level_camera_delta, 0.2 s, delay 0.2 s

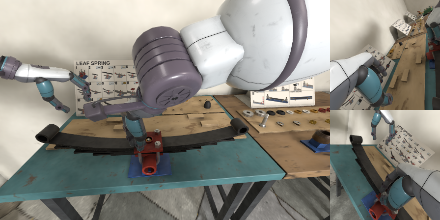R -79 268 268, -1 100 -1, -51 1 86, 5, tips 21 42 152, 34 68 155, 9 67 154. L -335 222 426, 18 97 18, -69 26 -68, 57, tips 21 -19 153, 30 -97 155, 6 -96 155. Base. Head -4 31. Camera 391, 0 52 86, 100 0 0

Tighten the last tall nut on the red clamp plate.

R499500500500590499495t502515496i497489496m500494498 L499500500500500500499t500500500i500500500m500500500 B500500500
